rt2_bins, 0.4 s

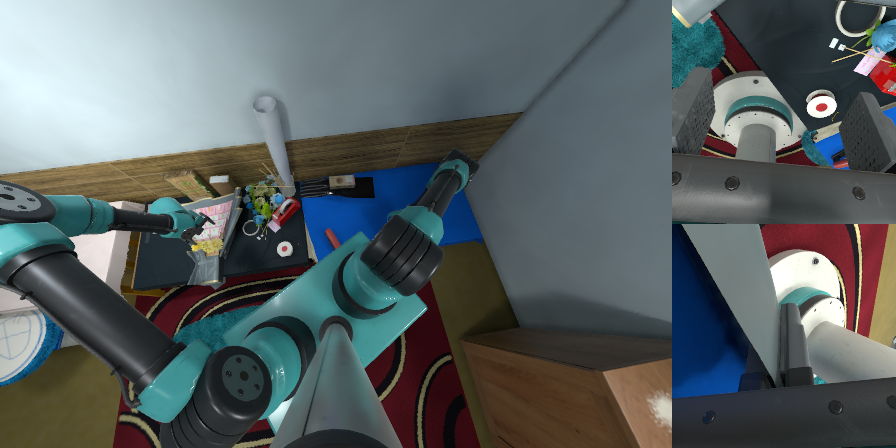R 42 -458 32, -62 34 -71, -61 35 71, 2. L 593 216 299, 1 0 -100, 35 -94 0, 94. Camera 14 -34 1165, 29 -22 -93, -61 -79 0

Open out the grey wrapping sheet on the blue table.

0 132 126 130 128 128 128 254 128 128 128 128 128 128 0
